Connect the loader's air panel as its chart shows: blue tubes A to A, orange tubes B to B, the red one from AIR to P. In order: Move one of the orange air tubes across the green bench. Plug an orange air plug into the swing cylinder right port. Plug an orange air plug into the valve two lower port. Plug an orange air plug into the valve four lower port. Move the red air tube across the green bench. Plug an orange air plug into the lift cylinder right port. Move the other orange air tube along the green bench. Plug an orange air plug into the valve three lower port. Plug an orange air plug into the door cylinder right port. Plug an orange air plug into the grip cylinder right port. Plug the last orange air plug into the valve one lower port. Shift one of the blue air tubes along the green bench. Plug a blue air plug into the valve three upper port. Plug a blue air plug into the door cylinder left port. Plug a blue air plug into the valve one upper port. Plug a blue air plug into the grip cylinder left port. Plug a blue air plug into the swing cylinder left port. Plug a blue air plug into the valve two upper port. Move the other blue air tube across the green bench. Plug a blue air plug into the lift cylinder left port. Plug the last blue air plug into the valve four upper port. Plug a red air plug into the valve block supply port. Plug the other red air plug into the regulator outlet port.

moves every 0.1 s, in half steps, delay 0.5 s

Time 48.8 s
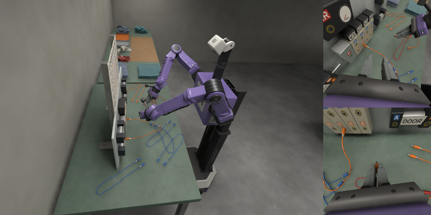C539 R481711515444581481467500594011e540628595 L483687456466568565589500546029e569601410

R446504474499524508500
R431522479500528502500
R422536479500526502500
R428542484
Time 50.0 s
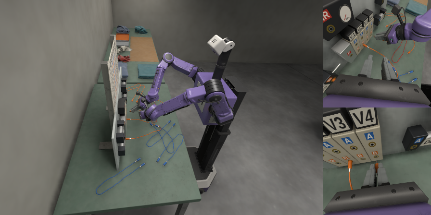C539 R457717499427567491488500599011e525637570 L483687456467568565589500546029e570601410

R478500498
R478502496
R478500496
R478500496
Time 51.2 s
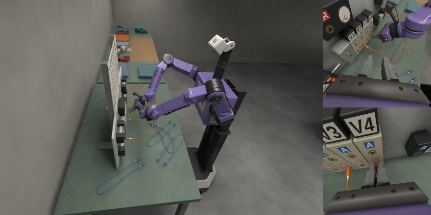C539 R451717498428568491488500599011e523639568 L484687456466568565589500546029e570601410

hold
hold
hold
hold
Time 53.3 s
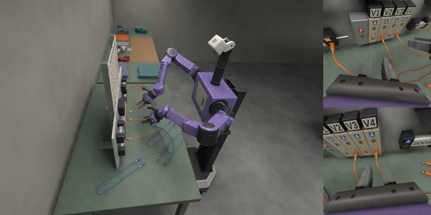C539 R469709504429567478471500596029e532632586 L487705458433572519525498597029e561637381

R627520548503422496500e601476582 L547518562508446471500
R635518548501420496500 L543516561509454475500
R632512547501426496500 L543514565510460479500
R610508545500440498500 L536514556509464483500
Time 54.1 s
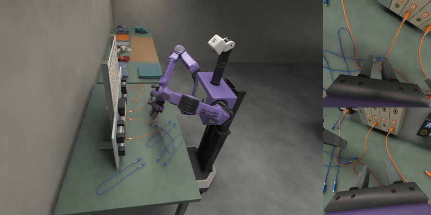C539 R494715515456567441420500560047e552633610 L502712477469594484453500588029e545626414

R560532540502464498500 L512552512505480497500
R545540533502470500500 L505538505
R527544521502480500500
R512532510
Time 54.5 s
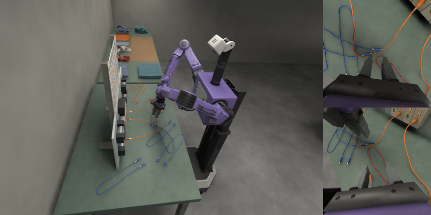C539 R511716522476567430406500533047e562618606 L508716485481597483434500575029e543627425

R505518505 L500502500
R502506502500498498500
hold
R500500500
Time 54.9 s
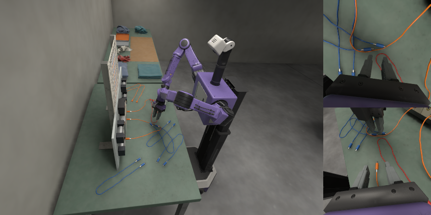C539 R519722527488567427401500516047e561617605 L509723487484597484428499569029e540630427

hold
L500508500500500500496
L500522498
L498538498500498498500
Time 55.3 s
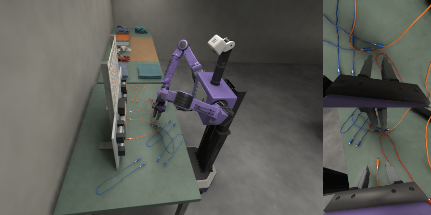C539 R520724528490567427401500514047e559619606 L509723487483597484428499569029e540630427

L498548498
L498548498
L500544498
L500532498
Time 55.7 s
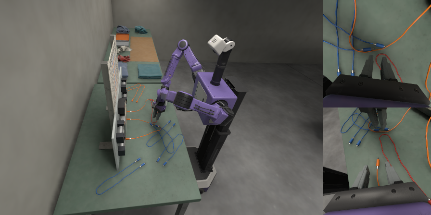C539 R520724528490567427401501514047e559619605 L509724487483597484428499569025e540631427

hold
L500508500500500502476
hold
hold
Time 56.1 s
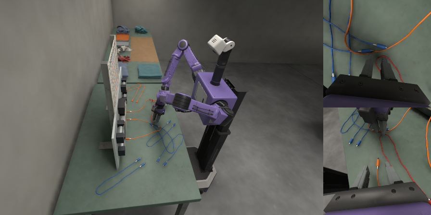C539 R520724528490567427401501514047e559619605 L509732486485597484427500569025e539635429

hold
hold
hold
L500490500e500502490
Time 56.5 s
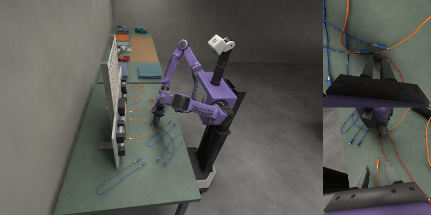C539 R520724528490567427401501514047e559619605 L509734486484597484427500569002e538636429

L500472500e504490489
L500448500
L504426503
L505414507500498500500
L504410509e520456492
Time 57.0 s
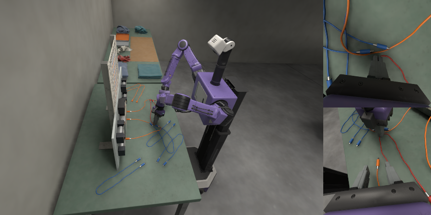C539 R520724528490567427401501514047e559619605 L509734486484597483427500569002e538636429

L502404511
L504396511500498498500
L503380515500496498500
L506362522e536442505
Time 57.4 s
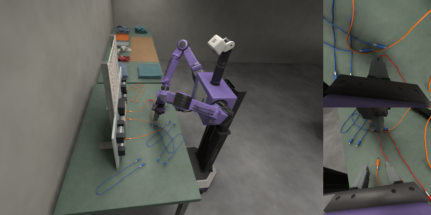C539 R520724528490567427401501514047e559619605 L509724487484597484427499569002e540630427

L507348526500496500500e539440509
L511340527498496500500e544440514
L512334525498494500500e547438519
L514332521e550440524
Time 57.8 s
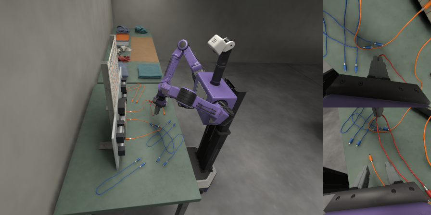C539 R520724528490567427401501514047e559619605 L510707489484597484426499568002e545622426

L517330519500494500500e554444528
L517332517e553448532
L518344501500494500500e552454524
L519366477500494500500e548460503
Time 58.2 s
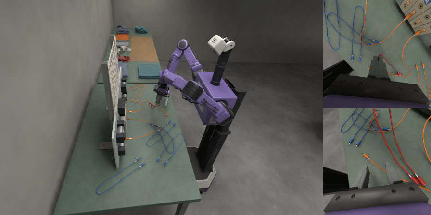C539 R520724528490567427401501514047e559619605 L511681493484597483425499566002e552612428

L515404464
L510446469
L503478482498498498500
hold
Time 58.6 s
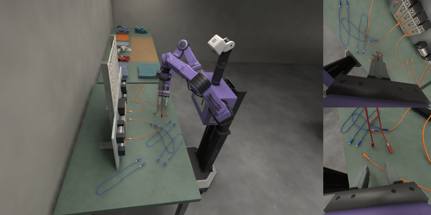C539 R520724528490567427401501514047e559619605 L513657496485597483423499564002e558605431

hold
L500500502
hold
hold
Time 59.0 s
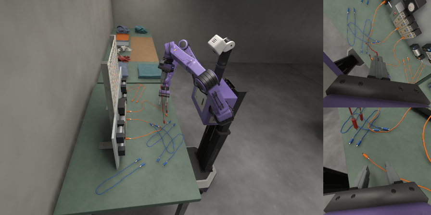C539 R520724527490567427401501514047e559619605 L516642491485597483421499562002e565599430

hold
hold
hold
hold
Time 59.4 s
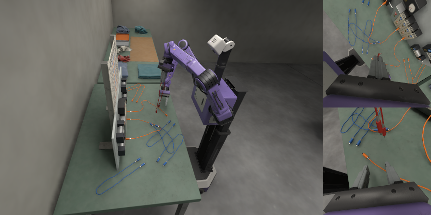C539 R520724528490567427401501514047e559619605 L516642491486597482421500562002e565599431

hold
hold
hold
hold
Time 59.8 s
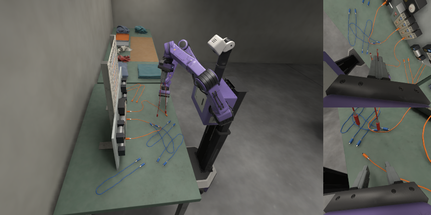C539 R520724528490567427401501514047e559619605 L516642491486597482421500562002e565599431

hold
hold
hold
hold
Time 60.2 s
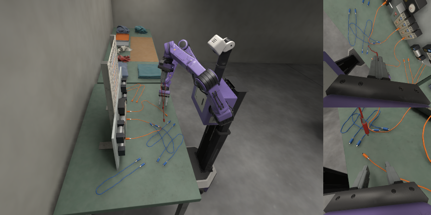C539 R520724528490567427401501514047e559619605 L516642491486597482421500562002e565599431

hold
hold
hold
hold
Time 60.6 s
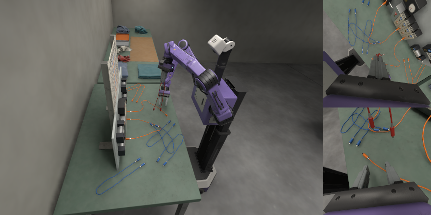C539 R520724528490567427401501514047e559619605 L516642491486597482421500562002e565599431

hold
hold
hold
hold
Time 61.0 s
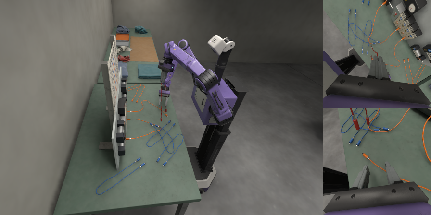C539 R520724528490567427401501514047e559619605 L516642491486597482421500562002e565599431

hold
hold
hold
hold
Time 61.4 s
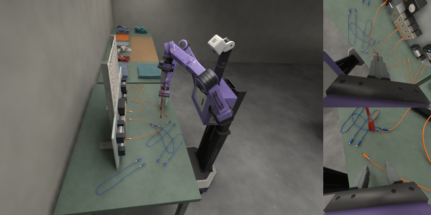C539 R520724528490567427401501514047e559619605 L516642491486597482421500562002e565599431

hold
hold
hold
hold
